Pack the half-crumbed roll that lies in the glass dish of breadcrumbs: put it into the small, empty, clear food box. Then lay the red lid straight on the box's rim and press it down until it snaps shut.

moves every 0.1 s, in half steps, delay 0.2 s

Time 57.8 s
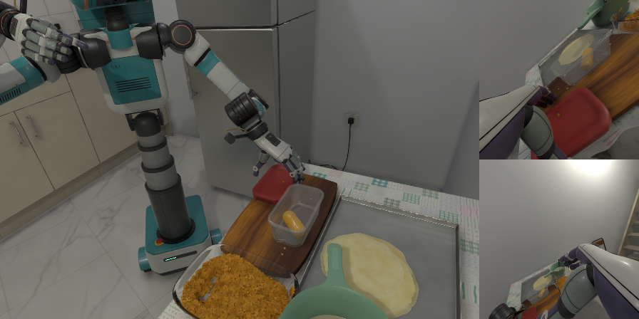C531 R410523419585551512523483404093t515490622i521603619m504605623r487605619l472601598e301559434 L516625425501600499413501549093t515520617i521391615m504389620r487389616l471393594e502604516

L499498502t500490502i500506502m500507501l501504503
Lt500492501m500505500r500504500l500502501
Lt500505498i500497499m500505500r500503500
Lt500487502i500507502m500504501r500504501l500502501
Lt501466501i500517503m500509501r500506501
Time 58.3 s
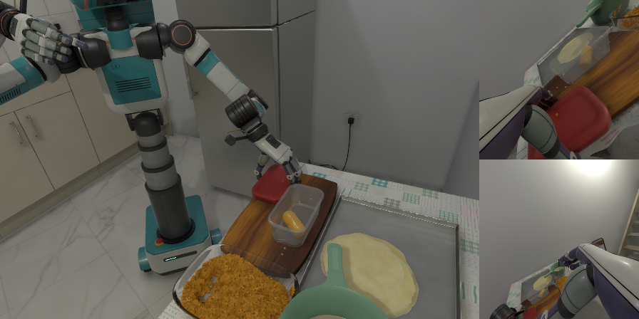C531 R410523419585551512523483404093t515490622i521603619m504605623r487605619l472601598e301559434 L516626425500600500413500549093t515508621i521397619m504398623r487398619l472400599e502605516

Lt502450498i499524504m500513502r500508502
Lt502453497m500514501r501509502
Lt501449496i499528504m500519500l500502501
Lt501450495l500504502
L500500500t500450495i500528504
